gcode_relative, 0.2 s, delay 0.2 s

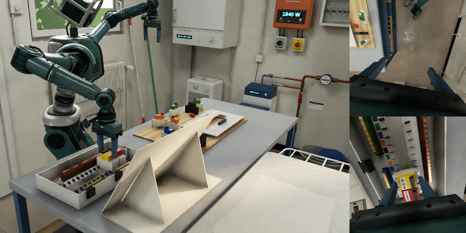R 196 -570 81, -1 0 -100, -74 67 1, 56. L 447 343 392, 0 0 -100, -57 82 0, 110. Base. Camera 249 -1694 624, 16 93 -34, 99 -16 4

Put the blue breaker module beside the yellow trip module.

T1 G91 G1 X8.0 Y6.6 Z6.0 A0.0 B-0.1 C4.9 S59.5
